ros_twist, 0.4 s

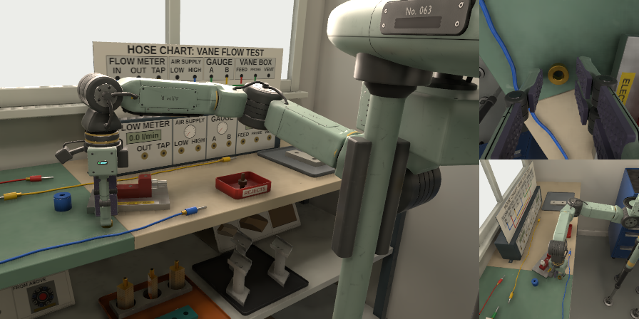R 435 517 32, 0 0 -100, 100 5 0, 34. Base. Camera -348 444 392, 92 -24 -30, -24 -97 5

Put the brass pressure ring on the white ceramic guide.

twist: {linear: {x: 0.000, y: 0.000, z: -0.021}, angular: {x: 0.00, y: 0.00, z: 0.00}}
gripper: {position: 0.034}
cmd_vel: {linear: {x: 0.000, y: 0.000}, angular: {z: 0.000}}
